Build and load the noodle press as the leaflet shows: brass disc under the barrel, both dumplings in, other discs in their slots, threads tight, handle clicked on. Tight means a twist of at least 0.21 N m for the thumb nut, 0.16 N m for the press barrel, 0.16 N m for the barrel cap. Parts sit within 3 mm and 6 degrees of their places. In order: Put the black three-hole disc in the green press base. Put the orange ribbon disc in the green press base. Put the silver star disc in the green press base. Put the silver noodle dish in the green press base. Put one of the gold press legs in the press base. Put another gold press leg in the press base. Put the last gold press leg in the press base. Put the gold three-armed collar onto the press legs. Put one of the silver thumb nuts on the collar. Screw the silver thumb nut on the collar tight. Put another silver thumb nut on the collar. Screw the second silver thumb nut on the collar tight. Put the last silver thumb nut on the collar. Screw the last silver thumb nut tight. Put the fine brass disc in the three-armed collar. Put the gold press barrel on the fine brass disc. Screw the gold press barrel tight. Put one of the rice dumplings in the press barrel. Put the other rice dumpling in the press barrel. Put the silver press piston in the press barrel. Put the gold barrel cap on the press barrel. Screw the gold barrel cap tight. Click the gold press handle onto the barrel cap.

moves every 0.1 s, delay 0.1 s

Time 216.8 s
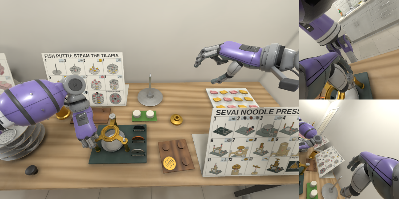C548 R549562335462587532434450556060t515510624i524585625m507585625r490540566e619563250 L445623305500600501470500595019t516470624i524437625m505436625r490457556e400561270 E500548

hold
hold
L500500500
hold
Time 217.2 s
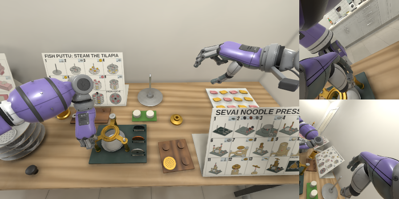C548 R549562335461587532434450556060t515510624i524585625m507585625r490540566e619563250 L445623306500600500481500598019t516470624i524437625m505436625r490457556e403561274 E500548

Lt499472489
hold
L500500500
hold
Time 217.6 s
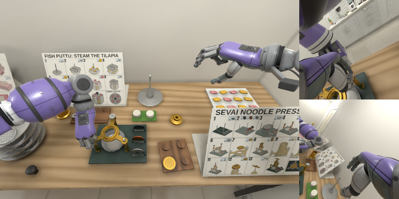C548 R549562335461587532434450556060t515510624i524585625m507585625r490540566e618563250 L445623306500600500481500598019t514470624i524437625m505435625r490457556e403561274 E500548

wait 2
Lt500474490
L502500499t500487496i499506498m500507497
L503500499t501500500i500499500m500501500
L503499499500499500500t500501500m500499500
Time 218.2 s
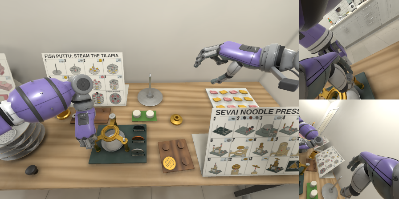C548 R549562335461587532434450556060t515510624i524585625m507585625r490540566e618563250 L445623306499600500481500598019t514470624i524437625m505435625r490457556e403561274 E500548

L503499499500495500500t499501500i500498500m500498500
L501500500501476500500t499501500i500498500m500497500
L500500500501455500500t499501499i500497500m500496500
L499500499500444500500t500506499i500493500m500494500r500502504
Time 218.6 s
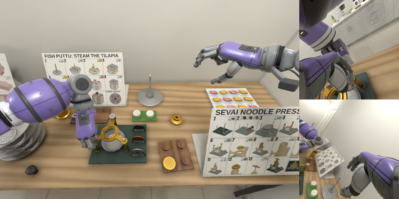C548 R549563335461587532434450556060t515510624i524585625m507585625r490540566e618563249 L446622305499600500460499592026t514474624i524433625m505432625r490457556e399561269 E500548

L499500499500441499500t500507500r500503506e470490462
L499500500501442499500t501505500m501497500r500502508
L499499501501442500500t501501501
L500500500500442500500r500500504
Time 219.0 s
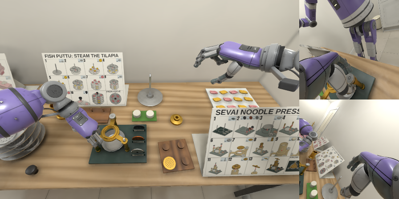C548 R549562335461586532434450556060t515510624i524585625m507585625r490540566e618563250 L446623305499600500405499532038t515480624i524427625m506427625r490460563e388556253 E500548

L499500500501442499500
L499500500501449499500
L499500500501457499500
L501500500501462499500
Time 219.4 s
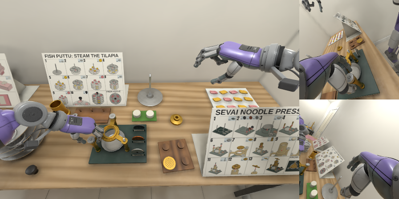C548 R549562335461586532434450556060t515510624i524585625m507585625r490540566e618563250 L445623305499600499410499457038t515480625i524427625m506427625r490460566e382548241 E500548

L501500499501463500500e497498486
L501499499500463500500i500500501e500510485
L501499500500462500500e504522484
L500501501501455500500e511538484
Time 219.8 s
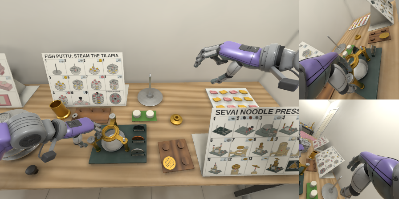C548 R549563335461587532434450556060t515510624i524585625m507585625r490540566e618563250 L446623305499600499444499417038t515480625i524427625m506427625r490460566e382552236 E500548

L499500502501448500500
L499500501501442500500
L499500501501442501500
L499501500500441501500
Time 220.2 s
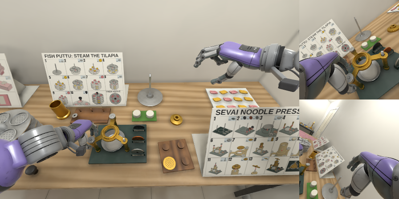C548 R549562335461587532434450556060t515510624i524585625m507585625r490540566e618563250 L446622305501600500504500400038t515480625i524427626m506427625r490460566e388567232 E500548

L500500500499442501500t500498500i500503500m500501500
L501500499499460501500t500492500i500507500m500507500
Lt500489500m500511500
Lt500495500i500507500m500505500
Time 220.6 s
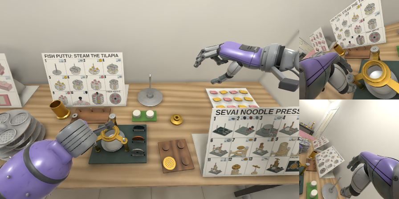C548 R549562335461587532434450556060t515510624i524585625m507585625r490540566e618563249 L445622305501600501571500430032t515477625i524430626m506429625r490460566e409590236 E500548

L500500500499502501500
L500501500499520501500t500489497i499506498m499505498r500500499e478483495
L500501500500542500500t502475491i498511496m499512495r500500497
L499501499500555500500t502474490i498511496m500512495
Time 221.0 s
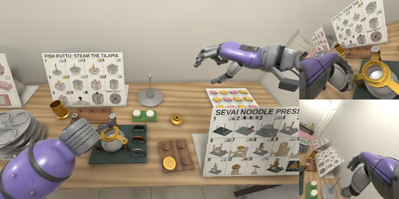C548 R549562335461587532434450556060t515510624i524585625m507585625r490540566e618563249 L445623305499600500559500419021t516472624i524437625m506435625r490460565e401584234 E500548

L499500499500558500500t501472489i498512496m500512495r500500497
L500500500499559500500t501470488i498514495m500514494r500500497
L500500500499558499500t500469487
L500500500499552499500t500471488i498513495r500500497e478447513
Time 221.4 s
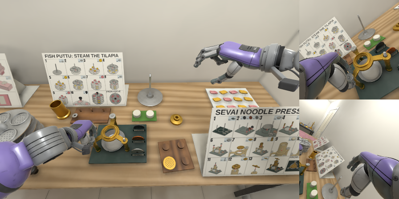C548 R549562335461587532434450556060t515510624i524585625m507585625r490540566e618563250 L446623305498600499480499402019t517470624i524437625m507435625r490460561e384559233 E500548

L499500500500542498500t501472489i498512496m499513495e488462515
L499500501500538499500t501474490i498510497m499512495r500499497e495475517
L499500501500536499500t501475491
L499500502500537499500t501476491i498509497m500511496
